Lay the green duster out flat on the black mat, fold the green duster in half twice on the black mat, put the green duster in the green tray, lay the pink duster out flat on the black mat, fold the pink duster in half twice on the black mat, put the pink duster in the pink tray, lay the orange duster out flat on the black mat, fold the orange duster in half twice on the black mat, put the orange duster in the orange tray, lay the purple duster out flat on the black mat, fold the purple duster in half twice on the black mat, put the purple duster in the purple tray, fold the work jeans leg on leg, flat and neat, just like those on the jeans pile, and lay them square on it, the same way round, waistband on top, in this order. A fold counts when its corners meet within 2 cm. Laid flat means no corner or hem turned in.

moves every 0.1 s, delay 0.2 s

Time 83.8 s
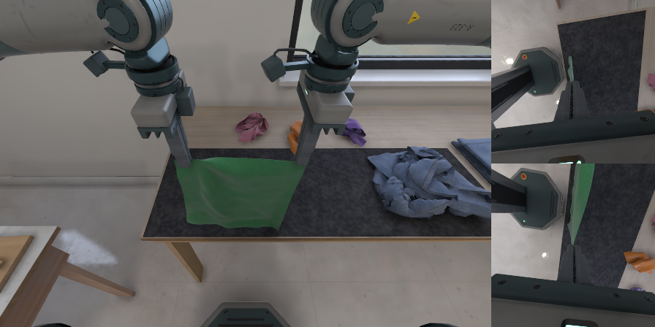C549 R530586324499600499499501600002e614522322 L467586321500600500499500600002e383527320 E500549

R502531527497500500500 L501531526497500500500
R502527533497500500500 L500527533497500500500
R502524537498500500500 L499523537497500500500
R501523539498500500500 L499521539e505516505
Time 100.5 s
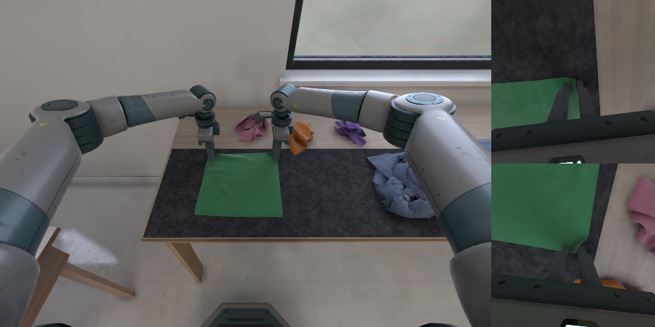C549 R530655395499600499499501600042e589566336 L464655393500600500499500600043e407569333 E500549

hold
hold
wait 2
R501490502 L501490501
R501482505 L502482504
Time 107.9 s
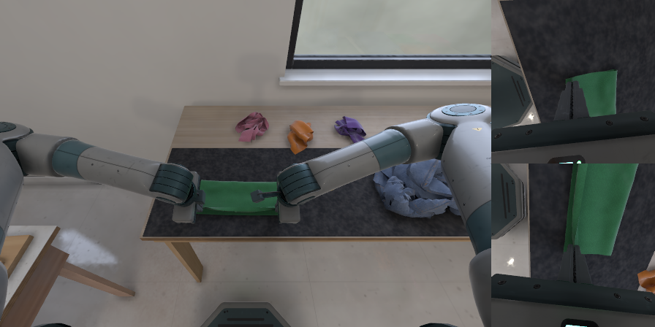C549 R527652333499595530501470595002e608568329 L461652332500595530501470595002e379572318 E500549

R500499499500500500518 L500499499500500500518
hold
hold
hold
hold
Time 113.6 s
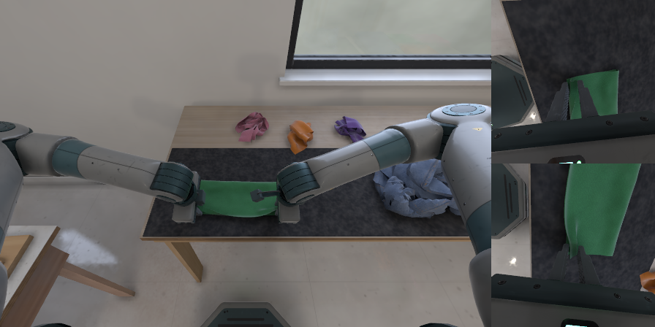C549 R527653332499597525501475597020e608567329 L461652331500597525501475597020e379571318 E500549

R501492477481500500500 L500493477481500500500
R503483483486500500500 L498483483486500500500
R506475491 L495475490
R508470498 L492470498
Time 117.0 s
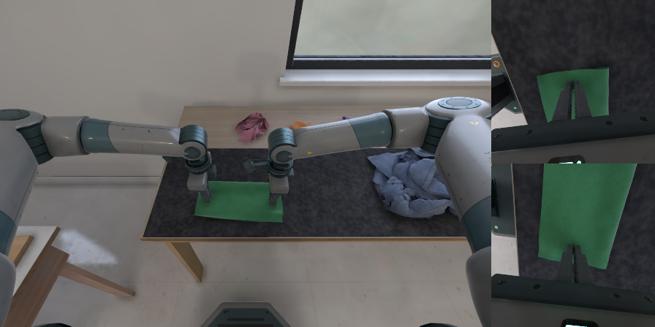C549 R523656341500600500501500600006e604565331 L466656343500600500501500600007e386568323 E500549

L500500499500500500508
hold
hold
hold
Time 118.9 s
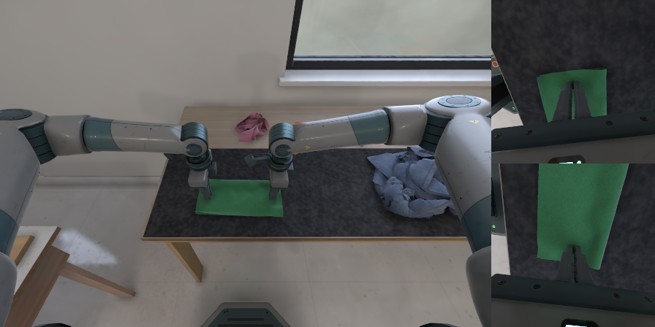C549 R524656347500600499501501600006e603564332 L466656346500600499501501600006e387569324 E500549

R501488501500500500519 L499488500501500500518
R501477502500501500500 L498477500501499500500
R500469502500505500500 L496470499501495499500
R499469501500511500500 L494470496500490499500
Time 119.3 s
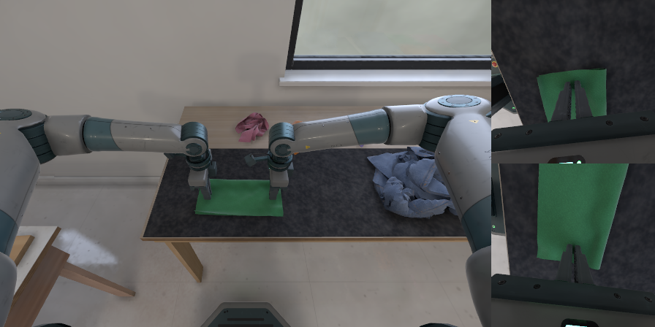C549 R524655347500600499501501600025e604563331 L466655346500600500501500600024e386567324 E500549

R497474503500516499500 L493476494500485499500e488487495
R496479507499520498500 L493482493501481499500
R494483511499522498500 L493488490501480498500
R493485514499523498500 L493491487501479498500
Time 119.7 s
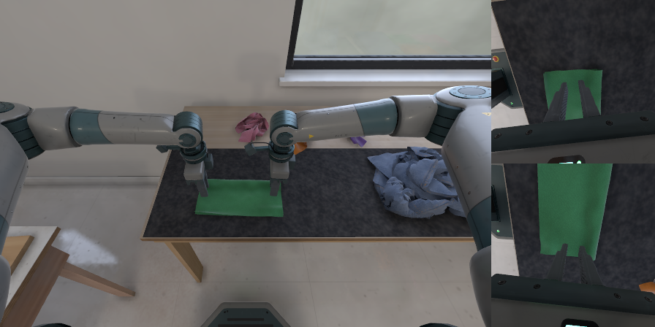C549 R523646349500600499513501599025e603558332 L464646346501600501490500599024e383563322 E500549

R492486516499523498500 L492492485501478498500
R491487517499523498500 L492493483501478498500
R490489518499523498500 L492493482501478498500
R489491519499523498500e482495507 L492495483500478498500
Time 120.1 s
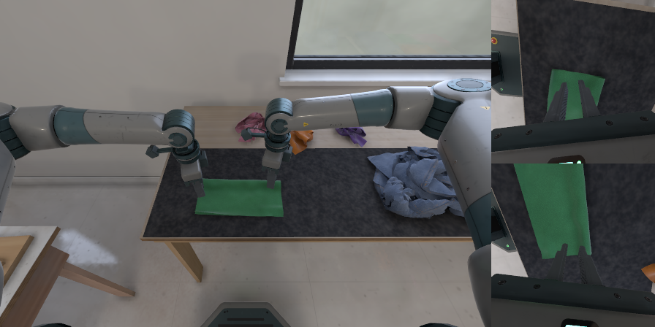C549 R521641353502600497537502593025e599556334 L461643342503600502467499594024e378562319 E500549

R486492518500523498500 L492496483500478498500
R483494517500524498500 L493496484500478498500e488500491
R482495516500524498500 L494497484501479498500
R481495514499523499500 L495497486501479498500
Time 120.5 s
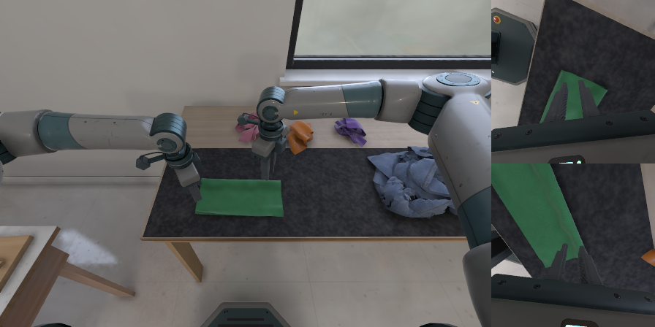C549 R518639359503600495559502581025e593554336 L459641336504600504445499584024e374563316 E500549

R481496511499523499500 L497498489501479498500
R480497508499523499500 L499498491501478498500
R477499504499523498500 L500499494502478499500
R473501501499523498500 L500500495502478499500
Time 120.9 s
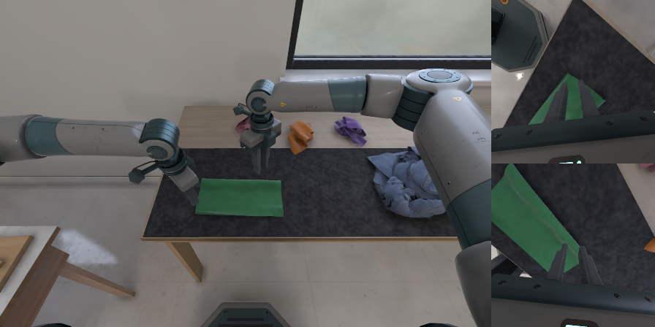C549 R512637363504600493578501563025e586555338 L457641332505600506427500569024e371564313 E500549

R465502500499522499500 L501502496502477499500
R457504500498522499500 L501503497502477499500
R448507498498521500500 L501504497502477499500
R441509496498521500500 L501504498502478499500
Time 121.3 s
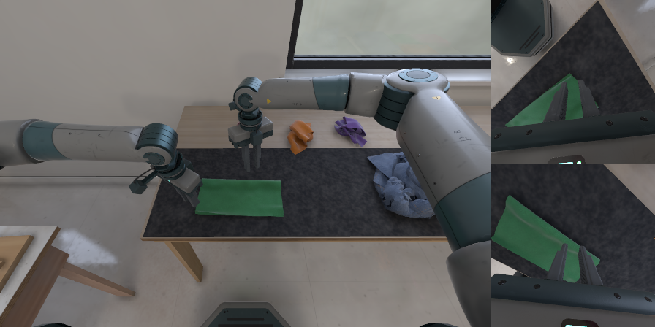C549 R503638364503600491591501541025e576556340 L457641331505599509413499549024e371566313 E500549

R436510494498520500500 L501504498502478499500
R434509493498519500500 L501504499502479500500
R434510492498519500500 L502505499502480500500e506506504
R437510491499517500500 L502505499502482500500
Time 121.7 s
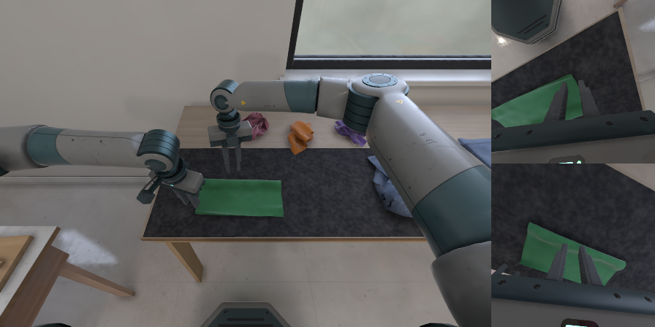C549 R484641363502599487598501520025e558560341 L458643331503599512403500526024e372569313 E500549

R448508492499514500500 L502504498502485500500
R460506493500511500500 L502503499502489499500
R476503495500507500500 L502501499501493500500
hold
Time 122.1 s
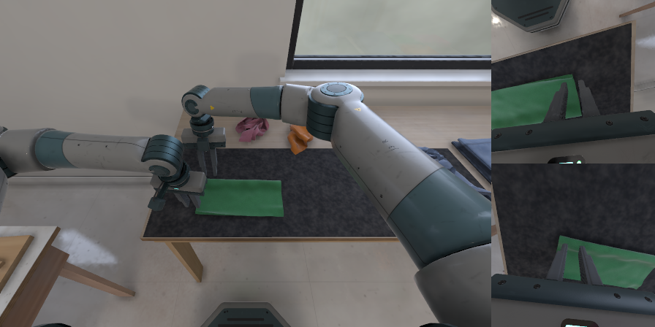C549 R465644360500599485600500502025e541563338 L458645330500599515400499507024e374571314 E500549

hold
L501499499
hold
hold
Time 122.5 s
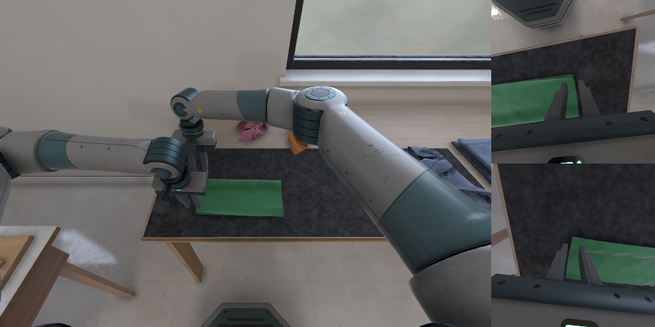C549 R461645359499599485600500497025e538564338 L458645331500599515400499503024e375571315 E500549

R500505497500500500504 L501505501500500500505
R500513495 L502512503
R500522494500500500497 L503521504
R501527495 L504527503501500500497
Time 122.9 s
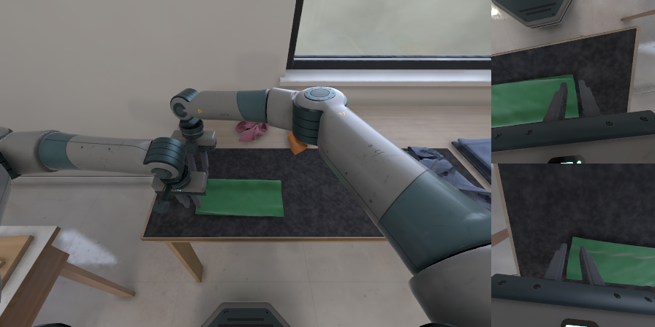C549 R461646359499599485600500497029e538565338 L458646331500599515400499502029e375572314 E500549

R501526496 L503526502
R501521498 L503521501
R501513498 L501513500
R501507499
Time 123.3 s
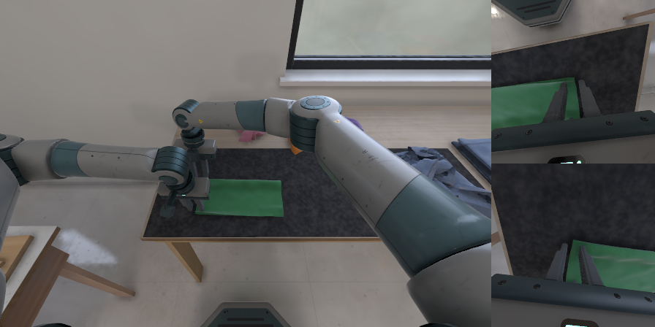C549 R461655358499599484600500497026e537570337 L459654332500599516400499502026e376577314 E500549

L501502499500500500500
hold
hold
hold
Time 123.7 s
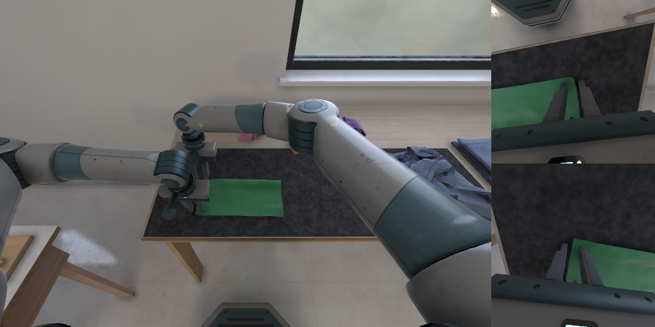C549 R460656358500599485600500497026e536571337 L459655333500599516400500503026e376578314 E500549

R503502499500500501493 L502503499500500500493
R505502499 L504503499
R506502499500500501493 L505503499
R507502500 L505503499500500501493
R507502500500500500495 L506503499
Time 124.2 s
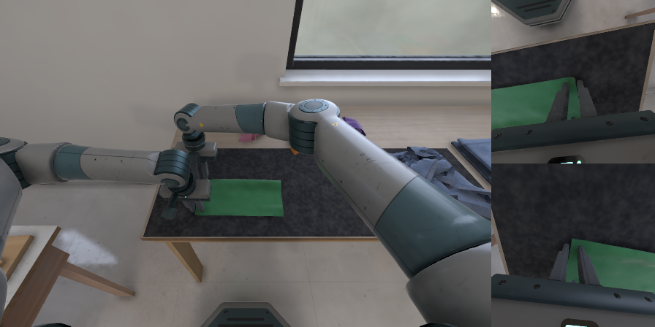C549 R461656359499599485600500497013e538570337 L459655333500599516400500503018e376578314 E500549

R508502499 L505504498500500501496
R507502499499500500497 L506503498
R506502499 L505503498500500500497
R503502498499500500497
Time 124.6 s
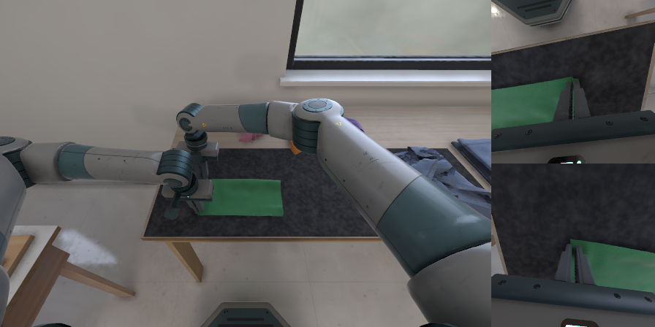C549 R463656359499599486600501497004e540570338 L461655333500599516400500503004e378579315 E500549

hold
R502502498
hold
hold
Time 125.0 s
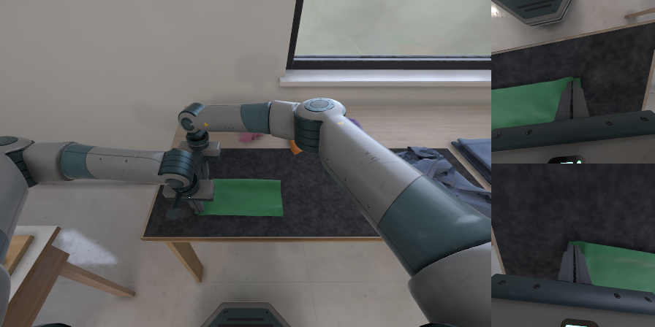C549 R463656359499599485600501497002e540570338 L462655333500599516400500503002e378579316 E500549

L502503498500500500526
hold
hold
hold
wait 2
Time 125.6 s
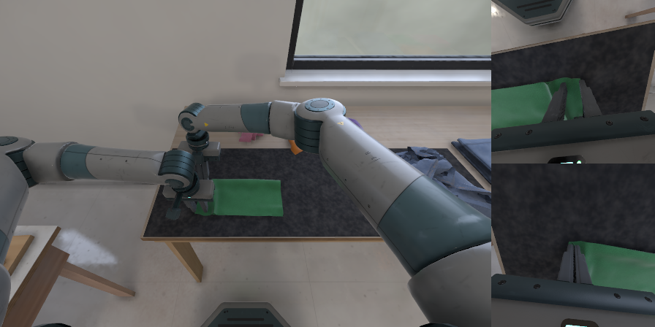C549 R463656359499599485600501497002e540570338 L462655333500599516400500503027e378579315 E500549

R502501498498500500500 L502496498
R502501498495500500500 L500490497498500500500
R501499498491500500500 L497488498493500497500
R501497497487500500500 L493487499488500495500e484484492
R501496497487500500500 L491491500487500494500
R501496497489500501500 L493493501488500494500
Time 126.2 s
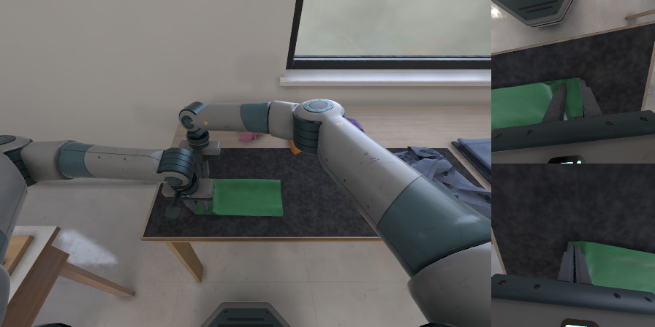C549 R463655359499598479600501497002e537571337 L461653332501599512400501503028e376576314 E500549

hold
R501498498
hold
R501499498499500500500
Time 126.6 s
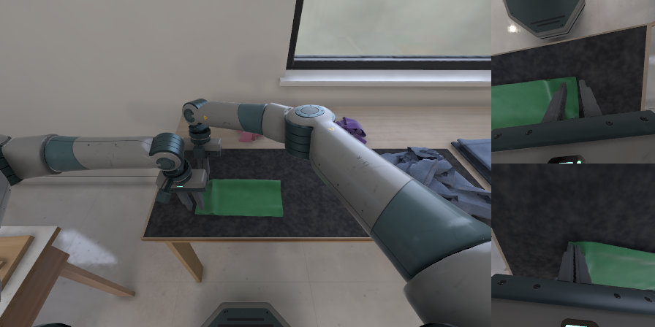C549 R464655358498595469600501497002e535573335 L459652332507600500400507502028e373574312 E500549

hold
hold
hold
hold
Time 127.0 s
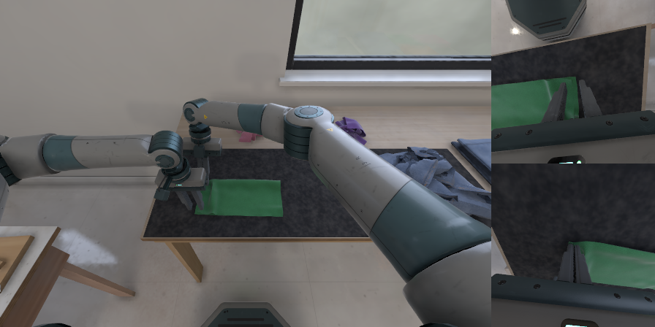C549 R464655358498595468600501497002e534574335 L459652332508600500400508502028e373574312 E500549

hold
hold
R502500499
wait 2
L502509499
L503517499
L503517499
R501499499
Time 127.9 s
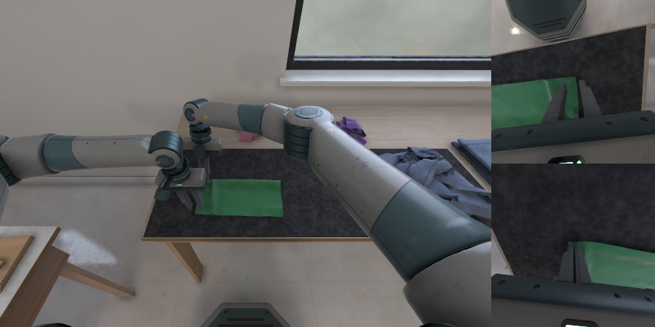C549 R464655358498595468600501497002e534574335 L459653332508600500400508502028e373576312 E500549

hold
hold
hold
L502500499500500500493
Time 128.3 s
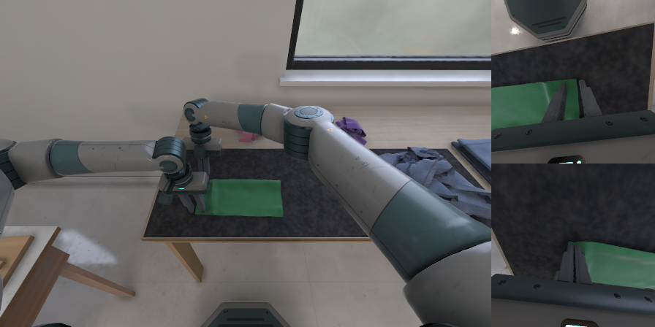C549 R464655358498595468600501497002e534574335 L459656332507600500400507502028e374577312 E500549

L504501499
L505501498500500500493
L506501498
L506501498500500500494
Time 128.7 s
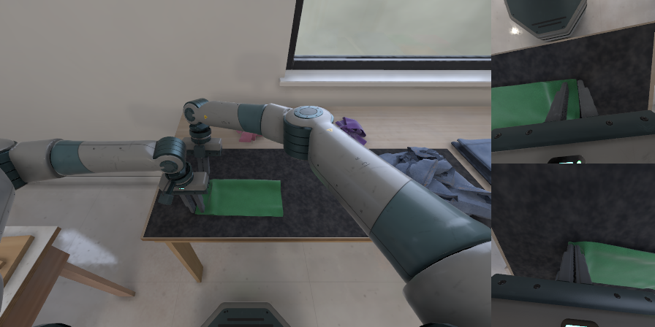C549 R464655358498595468600501497002e534574335 L460656332508600500400508502014e374577312 E500549

L506501498
L506501499500500500497
L505501499
hold
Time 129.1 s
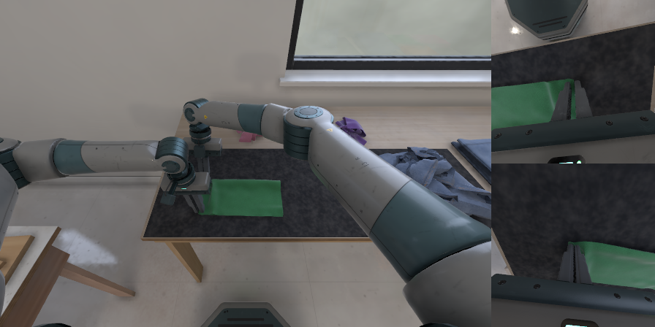C549 R464655358498595468600501497002e534574335 L461656332508600500400508502006e375577313 E500549

L503502498499500500497
hold
hold
L500503497
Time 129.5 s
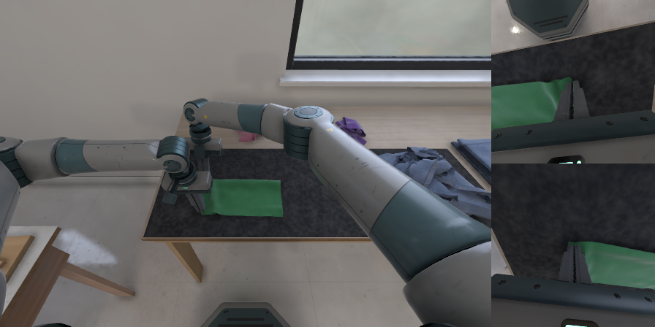C549 R464655358498595468600501497002e534574335 L462656333508600500400508502003e375577314 E500549

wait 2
R504492498 L503496497500501502500
R507484498501500501500 L506488497500501503500
R512474498501500503500 L511478496500500504500
R516468499501500504500 L516470497500500505500
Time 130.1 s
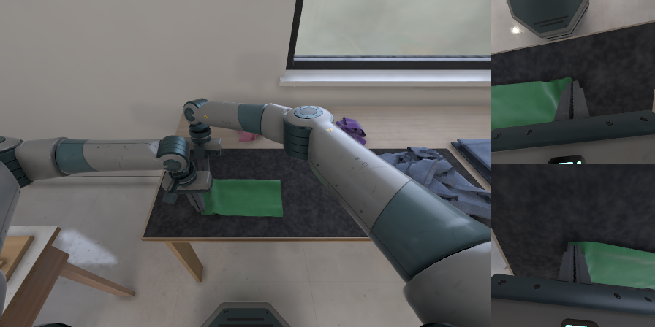C549 R464654358499595468600501497002e536573336 L463655332507600500400507502002e377577314 E500549

R521465499500500505500 L520467496501500505500e526481523
R524465499500500505500 L524467497501500506500
R527467499500500505500 L526469497501500506500
R528469500501500505500 L528470499500500506500
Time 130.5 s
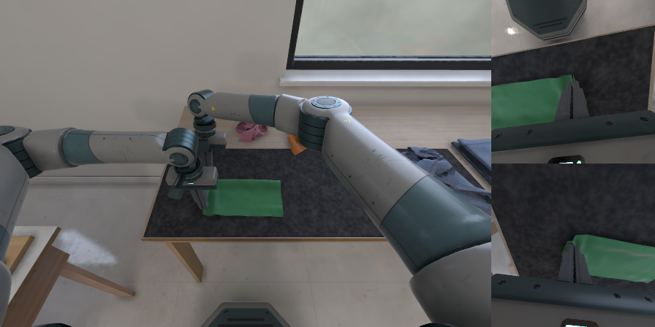C549 R469645358495595469600505497002e547567339 L467646332503600501400503502002e384571321 E500549

R531472499501500504500 L530472499500500506500
R533475499501500505500 L534475498500500506500
R535478498500500505500 L537479497501500506500
R537481498500500505500 L539483498501500506500
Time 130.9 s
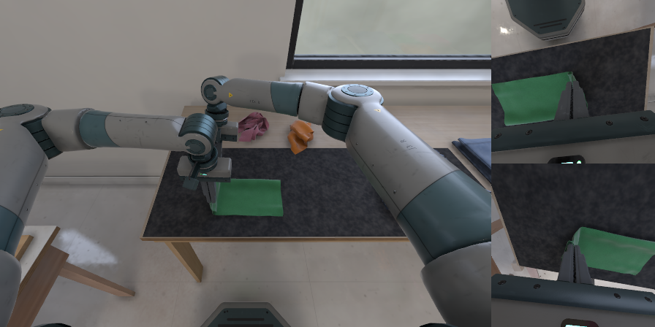C549 R477635358490595470599510497002e561562340 L476637332496600501400496502002e396565329 E500549

R539485497500500505500 L539487498501500506500
R540488497501500505500 L539490499501500506500
R540493497501500505500 L539493498501501506500
R539497497501500505500e544501491 L539496498501501506500
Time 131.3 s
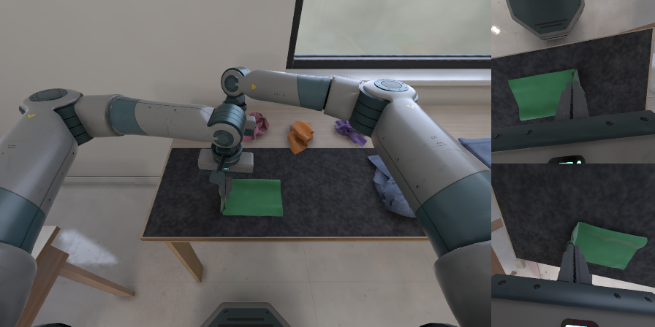C549 R489629358484594471599515497002e576561339 L487632331489599502401489502002e413562335 E500549

R539502498501500505500 L539501498501500506500
R539507498501500505500 L539505497501500507500
R538511499501500505500 L538510496501500506500e555496504
R537515500500500505500 L536513496501500506500e554488502
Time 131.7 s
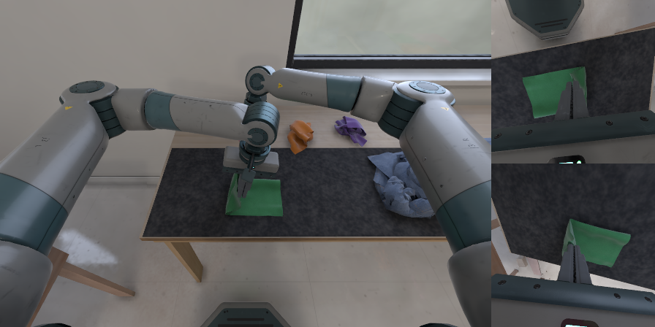C549 R501629358479594472598521497002e590561336 L500630331483598502402482503002e430561339 E500549

R534518500501500505500 L534518498501500506500
R531520499501500505500 L532522498501500506500
R529524498501500505500 L529526499501501505500
R527527499501500505500 L526527499501501505500e542513494
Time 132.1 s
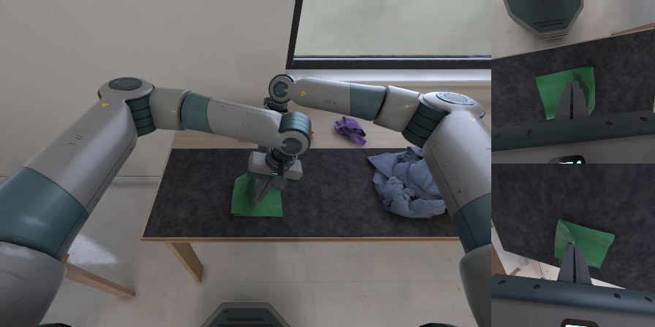C549 R512635358474592472596527497002e602566331 L511637331475597503403475502002e446561339 E500549

R525531500501500505500 L523529500501501505500
R522533500501501504500 L520529500501500505500
R516529499501501503500 L515526499501500504500
R510523498501501502500 L510521498501500503500
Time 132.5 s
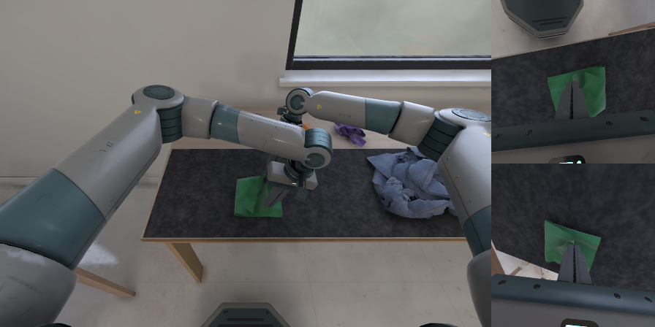C549 R521644358469591473595532498002e610572326 L519645331469595504405469503002e459565337 E500549

R505514499 L505513498
R502507499501500501500
L500502499
hold
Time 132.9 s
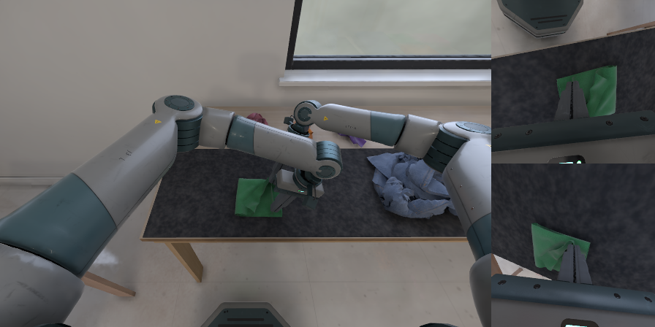C549 R524651358466590474594534497002e612576324 L523652331466594504406466503002e464569336 E500549

R499499499
hold
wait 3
R497498499 L498499499
hold
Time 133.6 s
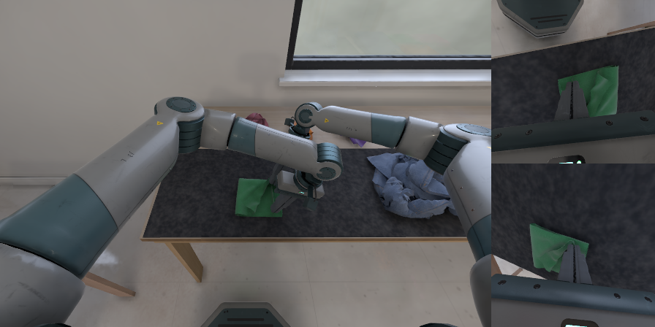C549 R524652358466590474594535497002e613576324 L523652331466594504406466503002e464569336 E500549

hold
hold
hold
R499499499500500500518 L499499499500500500518
hold
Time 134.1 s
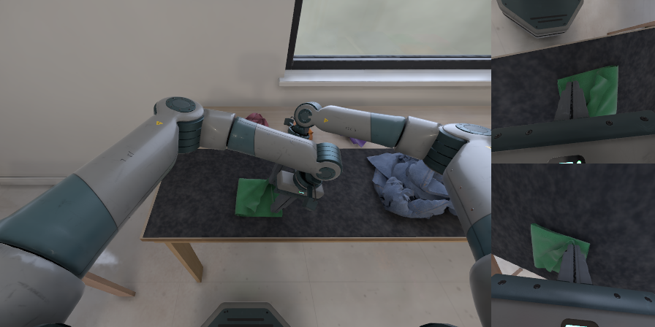C549 R524652358466590474594535497002e612576324 L523652331466594504406466503002e464569336 E500549

hold
hold
hold
hold
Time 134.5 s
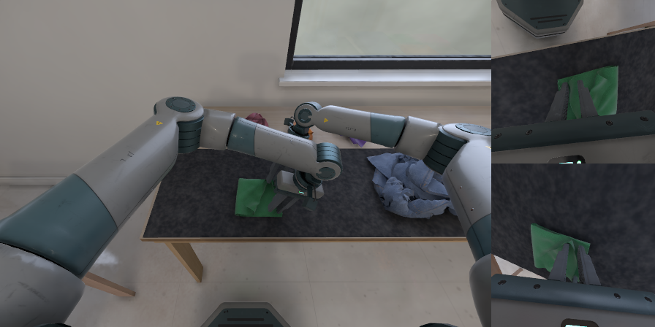C549 R524652358466590474594535497020e612576324 L523652331466594504406466503020e464569336 E500549

R501501500500500496500 L501501499501500496500
R503502500500500491500 L503502499501500492500
R507503500500500486500 L507504500500500486500
R512503499500500483500 L511503500500500483500
R518501499500500485500 L518502500500500485500
R523498500 L522499500500500490500
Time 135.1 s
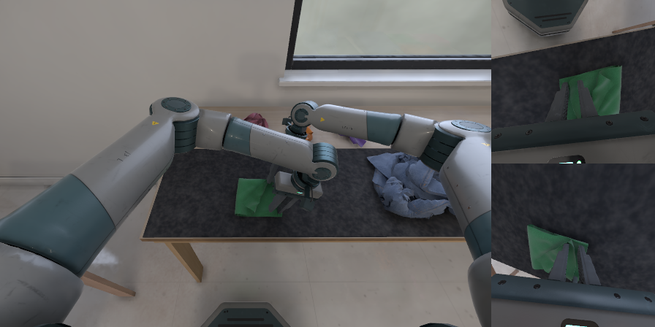C549 R525652358474593474597526497020e608574327 L524653331474597505403474503020e458571337 E500549

R525492501500500494500 L523493499500500494500
R523487502 L519487499
R515479504 L511480499
R507474505 L504476500
